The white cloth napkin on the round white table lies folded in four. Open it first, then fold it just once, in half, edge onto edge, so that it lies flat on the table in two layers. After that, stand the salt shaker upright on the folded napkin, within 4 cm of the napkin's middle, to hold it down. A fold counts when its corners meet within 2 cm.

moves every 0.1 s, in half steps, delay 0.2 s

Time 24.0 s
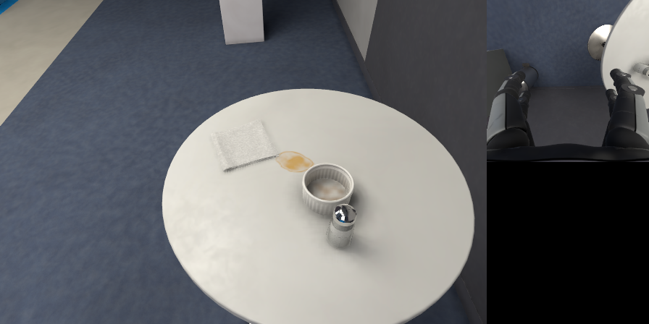C548 R515566241500600500502500600126t518426647i518574647m482574647r482426647e490505237

hold
R495500525500506500500t500506500i500494500m500494500r500506500
R487500565500518500500t500512500i500489500m500489500r500511500
R483500591500524500500t500511500i500489500m500489500r500511500
R484500595500526500500t500509499i500490499m500490499r500511499
R482500595500526500500t500506500i500489500m500489500r500511500
R482500597500526500500t500505500i500489500m500489500r500511500
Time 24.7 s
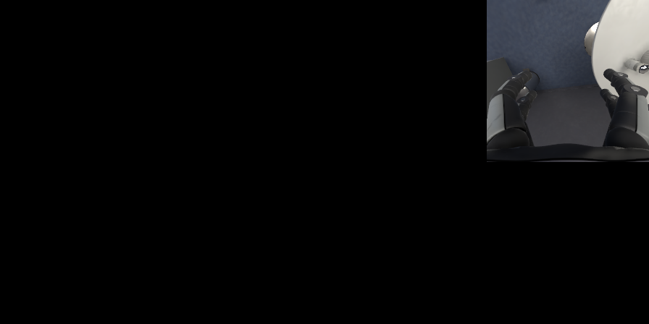C548 R512566257500600500518500598106t518439647i518561647m482561647r482439647e488505251

R482500595502526501500t500506500i500488500m500488500r500512500
R482500595502526501500t500507500i500489500m500489500r500511500
R482500595502526501500t500508500i500489500m500489500r500511500
R482500597500526500500t500508500i500490500m500490500r500505500
R483500593500524500500t500508500i500495500m500495500r500505500
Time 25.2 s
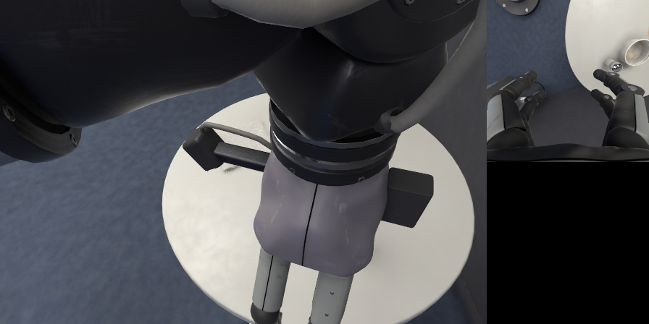C548 R507566284500600500542500591080t518449647i518545647m482545647r482456647e484505274

R484500595502524501500t500509500i500496500m500496500r500504500
R484500595502526501500t500504500i500499500m500499500r500501500
R482500595502526501500t500505499i500487498m500487498r500513498
R482500595500526500500t500502500i500499500m500499500r500502500
R482500597501526498500t500506499i500494499m500494499r500507499
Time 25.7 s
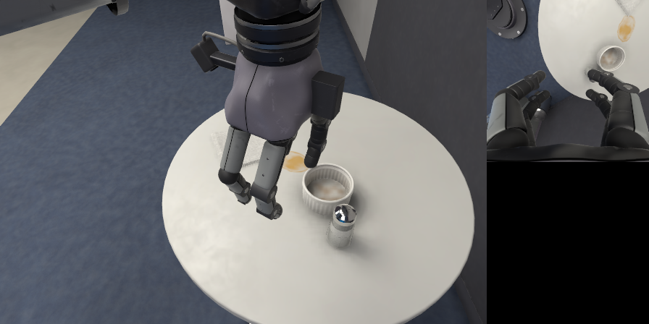C548 R502566310500600500562501578062t518459647i518537647m482537647r482462647e481505297

R482500595502526499500t500502501i500505501m500505501r500496501
R482500595502526501500t500501500
R482500595502526501500
R482500595500524500500r500498500
R482500597500524500500
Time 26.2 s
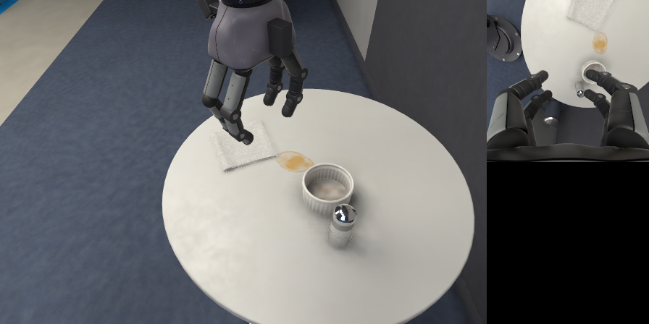C548 R497566336500600500579500561058t518463647i518537647m482537647r482463647e478505320

R484500597502526501500
R485500594502526501500
R482500595500526500500
R482500595500526500500
R483500593502524501500
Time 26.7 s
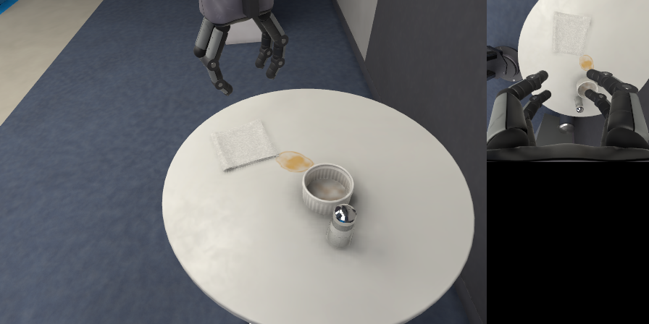C548 R492566362500600499592500540059t518462646i518537647m482537647r482463647e475505344

R486500569502518501500
R493500531
hold
hold
hold
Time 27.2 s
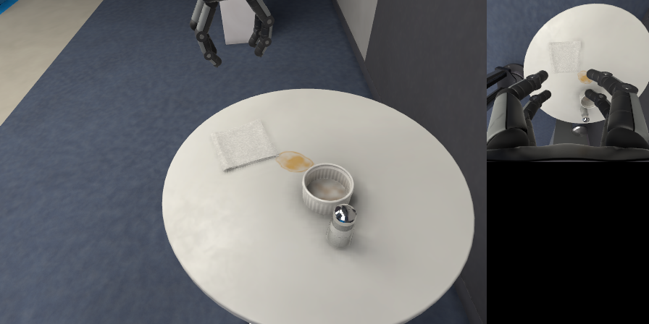C548 R490566376500600500596500527059t518462646i518537647m482537647r482463647e474505357

hold
R501504498
R500512500e502512501
R500524500e502524501
R500536500e501536502
R500546500e502542501
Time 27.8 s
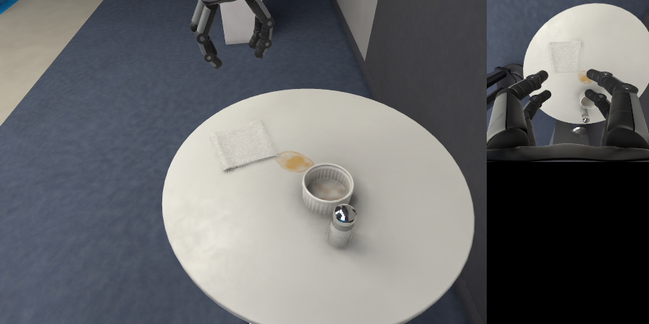C548 R490568376500600500596500527059t518462646i518537647m482537647r482463647e474507357

R502554501e501544502
R500558500e501544502
R500558500e500544500
R500556500e500544500
R500558500e500544500
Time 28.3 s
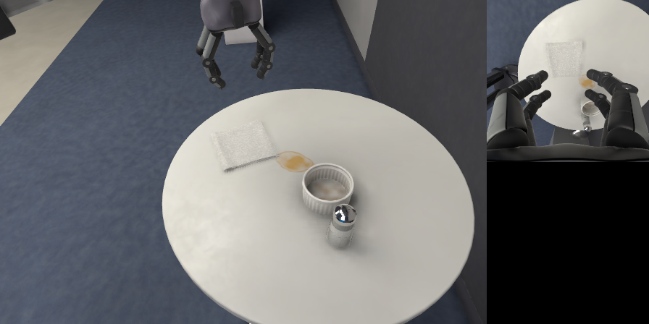C548 R490580376500600500596500527059t518462646i518537647m482537647r482463647e474520357

R500558500e500544500
R500558500e500544500
R500556500e500542500
R500558500e500544500
R500558500e500544500
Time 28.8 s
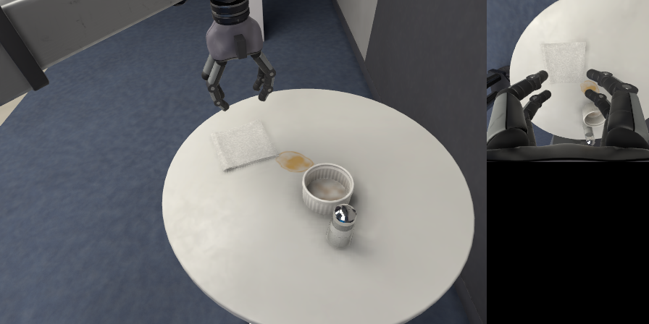C548 R490592376500600500596500527059t518462646i518537647m482537647r482463647e474532357

R500558500e500544500
R500556500e500544500
R500556500e500544500
R500550500e500544500
R500538500e500538500
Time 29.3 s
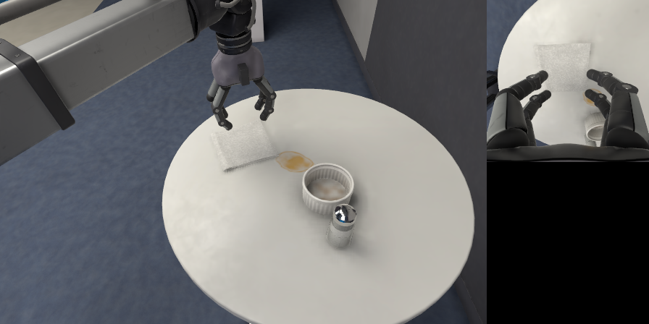C548 R490605376500600500596500527059t518462646i518537647m482537647r482463647e474544357

R500522500e500522500
hold
hold
hold
hold
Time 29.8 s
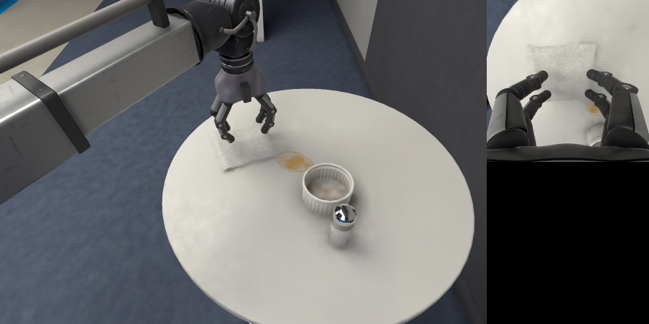C548 R490611376500600500596500527059t518462646i518537647m482537647r482463647e474550357

R490500493
R483500489
R486500492
hold
R500500500
hold
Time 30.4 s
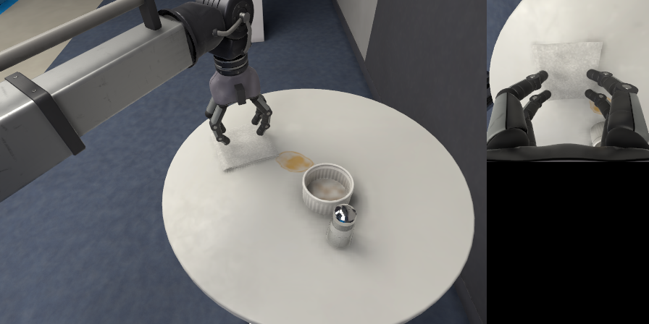C548 R487611375500600500596500527059t518462646i518537647m482537647r482463647e471550355

hold
R500500500
hold
R500502500
R500504500
R500506500
R500506500
R500506500
R500506500
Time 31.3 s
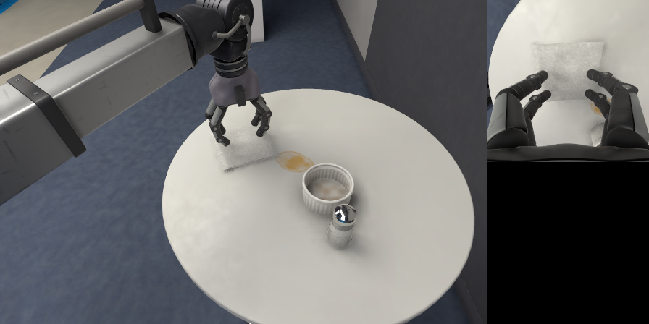C548 R487612375500600500596500527059t518462646i518537647m482537647r482463647e471551355

R500508500
R500510500
R500510500
R500510500
R500510500
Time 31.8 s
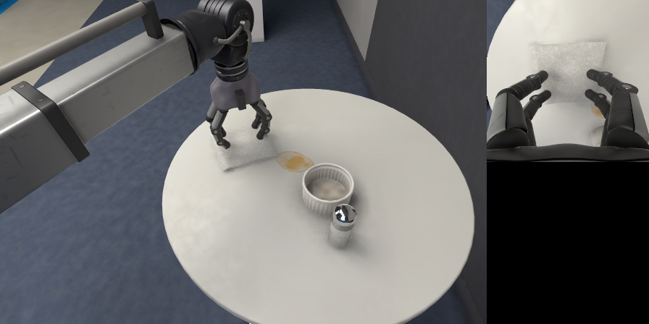C548 R487615375500600500596500527059t518462646i518537647m482537647r482463647e471553355

R500510500
R500510500
R500510500
R500510500
R500510500
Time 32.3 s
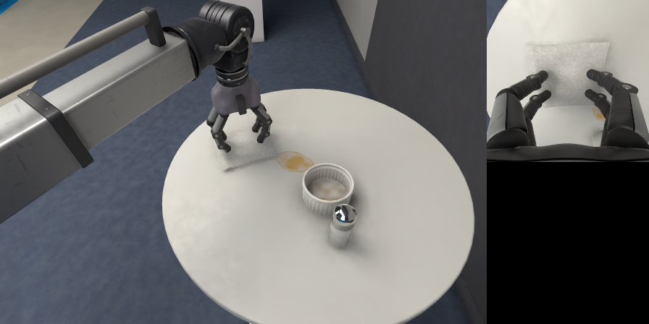C548 R487617375500600500596500527059t518462646i518537647m482537647r482463647e471556355

R500510500
R500510500
R500500500
hold
hold
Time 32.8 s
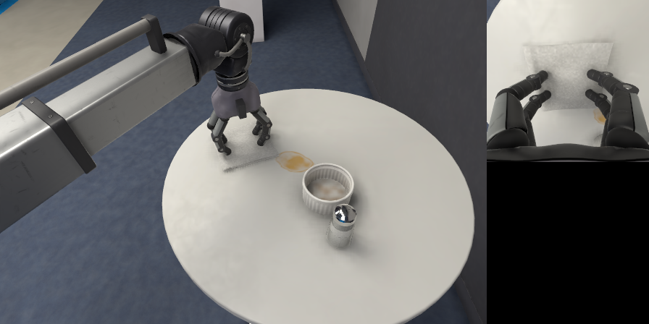C548 R487619375500600500596499527059t518463646i518538647m482538647r482463646e471558356

Ri500501500m500501500
hold
hold
R502500499500508500500
R503500497500520500500m500501500
R504500495500530500500i500501500
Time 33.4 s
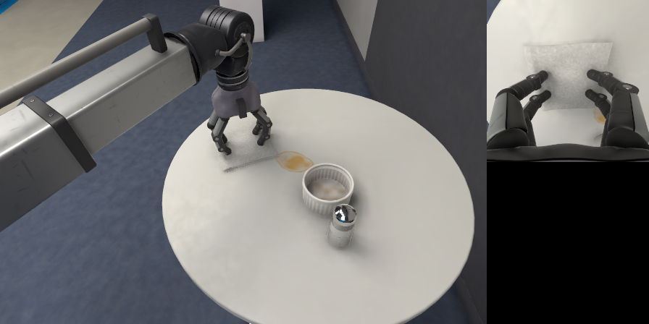C548 R487619375500600500597500525059t518463646i518537647m482537647r482463646e471557355

R503500497499532502500
R503500497499532502500r500499500
R504500495500530500500
R504500495500530500500
R504500495500532500500
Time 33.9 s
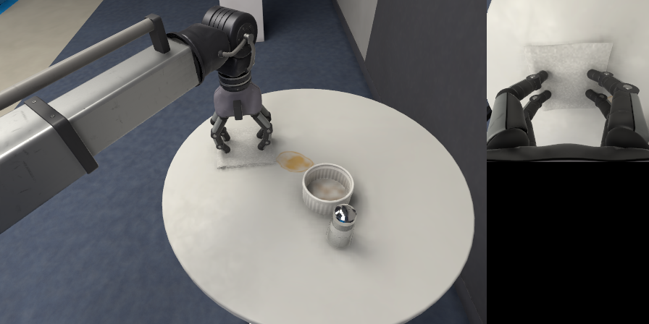C548 R488619373500600500600500497059t518463646i518538647m482538646r482463646e472557354

R504500495500532500500
R504500495500530500500
R505500497500530500500r500499501
R503500497500530500500
R504500495500530500500
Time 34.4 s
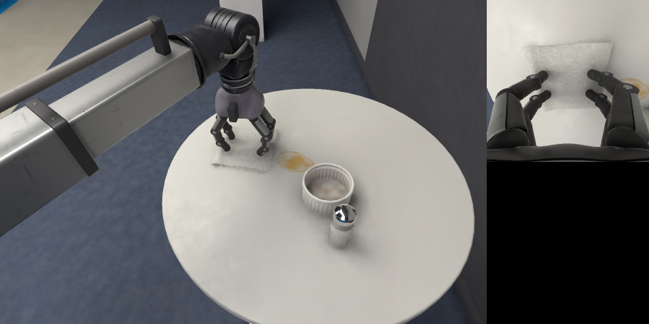C548 R489619372500600500595500468059t518463646i518538647m482538646r482463647e473557353

R504500495500532500500r500498500
R503500497500532500500
R503500497500530500500
R504500495500530500500
R504500495500530500500
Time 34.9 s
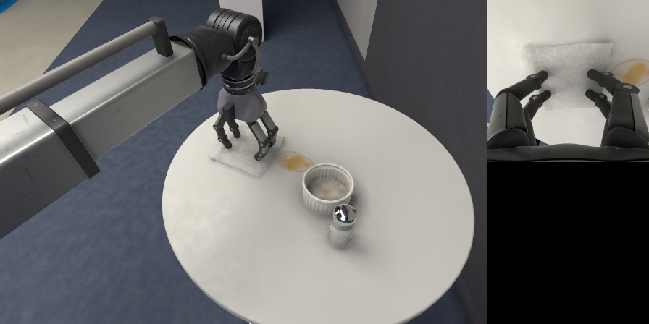C548 R490619371500600500582500442059t518463646i518538647m482538646r482462647e474557352

R503500497500530500500
R506500495500532500500
R506500495500532500500
R504500495500532500500
R504500495500530500500
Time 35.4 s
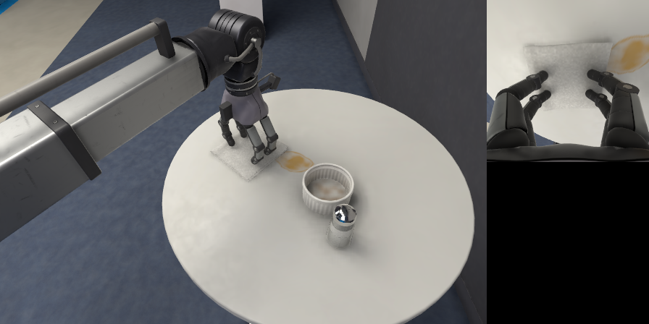C548 R491619370500600500561500421059t518463646i518538646m482538646r482462647e475557351

R504500495500530500500
R504500495500530500500
R503500497500530500500
R503500497500532500500
R504500495500532500500
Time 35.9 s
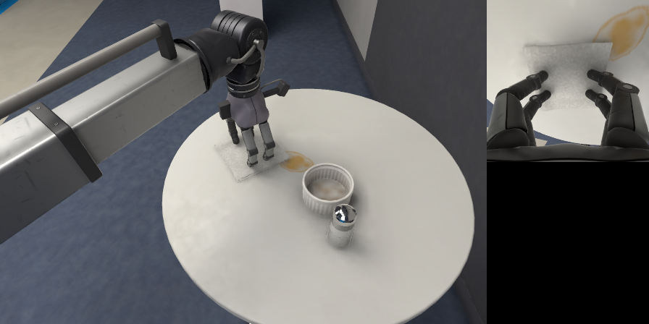C548 R492619368500600500536500407059t518463646i518538646m482538646r482462647e476557350

R504500495500530500500
R504500495500530500500
R503500497500530500500m500500501
R503500497500532500500
R505500497500532500500
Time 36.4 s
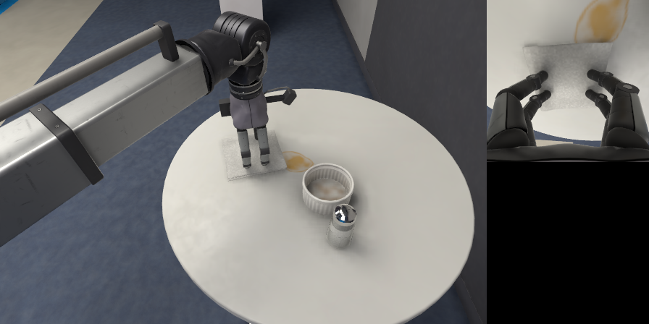C548 R493619367500600500508500400059t518463646i518538646m482538647r482462647e477557349

R504500495500530500500
R504500495500530500500m500501500
R503500497500530500500
R502500499500522500500
Rr500499500
